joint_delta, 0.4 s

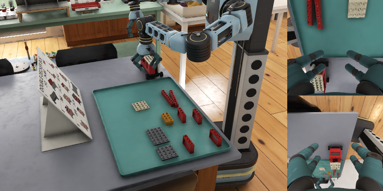R joints 59 57 -52 98 -86 95 23, 471 -241 918, -8 34 -94, -97 -22 1, 80, tips 19 -48 131, 19 48 131, -19 48 131, -19 -48 131. L joints 73 42 -76 105 -102 94 73, 464 150 882, 1 0 -100, 97 23 1, 48, tips 19 32 116, 19 -32 116, -19 -32 116, -19 32 116. Torso joints 652. Base. Camera 574 1417 1510, -6 -85 -52, -100 9 -3

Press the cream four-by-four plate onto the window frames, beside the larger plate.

R500500500500499500500501t500500500i500500500m500500500r500500500 L488599513429508472347499t500500501i500500499m500501499r500500501 B500500500
